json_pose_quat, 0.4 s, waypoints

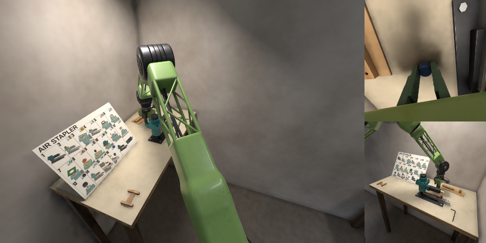R 980 20 9, 0 0 -100, -69 -72 0, 26. Base. Head -23 35. Camera 21 160 707, 75 -32 -57, -39 -92 0
{"arm": {"position": [0.980, 0.020, 0.009], "rotation": [0.001, 0.928, -0.372, 0.001], "gripper": 0.026}, "base": [0.000, 0.000, 0.000], "head": [-0.403, 0.612]}

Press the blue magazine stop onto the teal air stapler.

{"arm": {"position": [0.985, -0.080, 0.106], "gripper": 0.000}}
